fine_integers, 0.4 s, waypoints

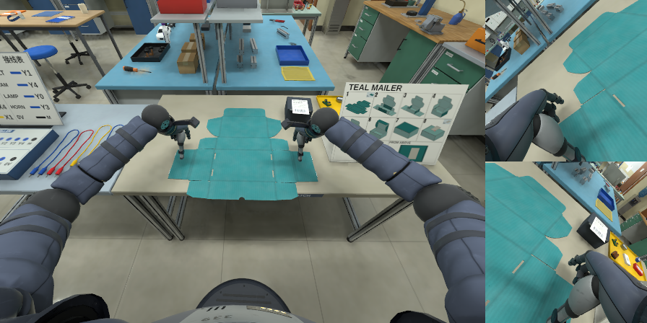R 641 -193 58, -8 0 -100, 100 2 -8, 72, tips 15 -12 123, 15 105 124, 6 44 75, -10 40 66, -21 39 60. L 629 253 62, -9 0 -100, -100 -2 9, 72, tips 15 12 123, 15 -105 124, 6 -44 75, -10 -40 66, -21 -39 59. Base. Head 2 50. Camera 127 3 586, 64 3 -77, 4 -100 0
64128,-19260,5812,-21542,-22025,898,7173,1508,-1228,12299,1509,10520,12382,597,4370,7460,-979,3973,6621,-2137,3898,6002,62945,25251,6186,21951,-21590,-948,7188,1511,1227,12300,1494,-10545,12363,613,-4377,7460,-1014,-4010,6642,-2140,-3919,5932,0,0,0,425,8806

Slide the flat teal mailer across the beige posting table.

63171,-20224,1296,-21511,-21989,972,7145,1493,-1193,12310,1586,10565,12423,609,4397,7476,-980,3975,6600,-2086,3873,5988,62541,24656,1277,22003,-21545,-921,7169,1502,1197,12309,1482,-10567,12415,615,-4376,7452,-1020,-4028,6670,-2134,-3852,5998,14,0,-3,433,8807
